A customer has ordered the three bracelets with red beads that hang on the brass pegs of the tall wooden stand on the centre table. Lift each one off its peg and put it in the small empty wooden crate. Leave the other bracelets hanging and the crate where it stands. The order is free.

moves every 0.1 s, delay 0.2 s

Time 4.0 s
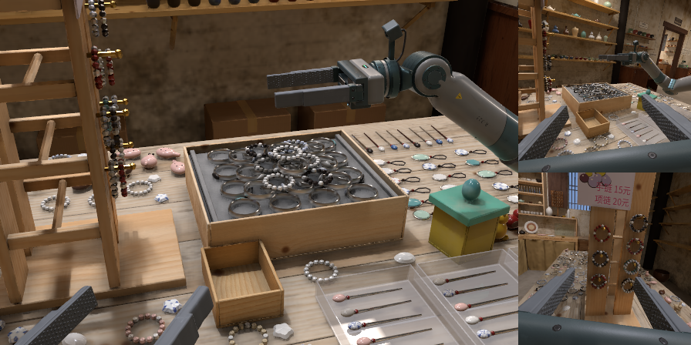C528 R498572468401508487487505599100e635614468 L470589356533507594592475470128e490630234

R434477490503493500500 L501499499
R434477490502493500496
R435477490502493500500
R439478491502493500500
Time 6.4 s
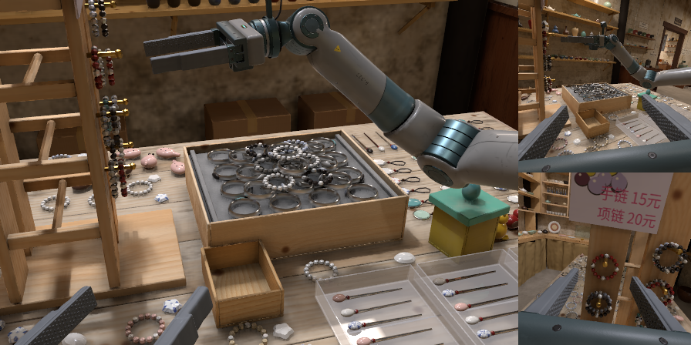C528 R454557462405508471471500596090e585601464 L470589356533507594592475470128e490630234

R465502489
R466502489
R470502490500501500500
R475501492
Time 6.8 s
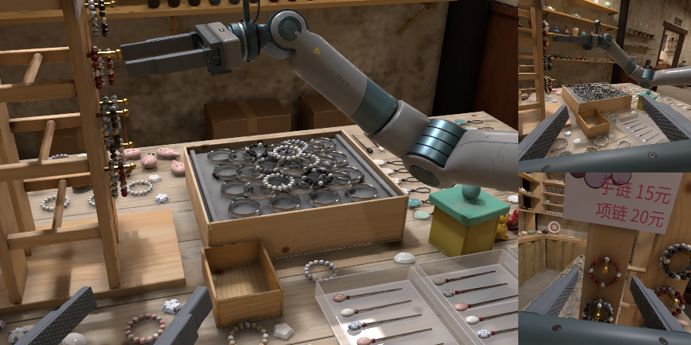C528 R443558459405508470470500595090e578599461 L470589356533507594592475470128e490630234

R479501493
R486500495
hold
hold
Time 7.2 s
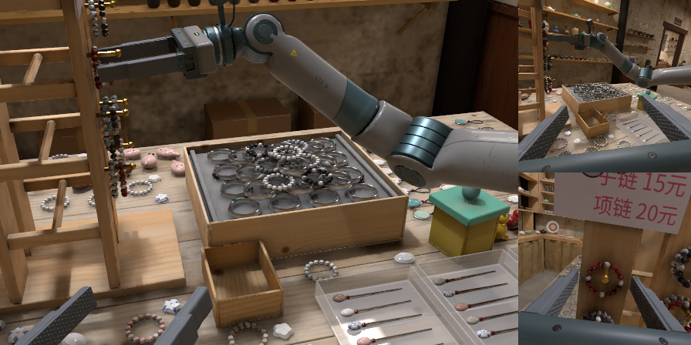C528 R434559456405508471471500596090e570597457 L470589356533507594592475470128e490630234

R502498500500500500476
R502498500
hold
hold
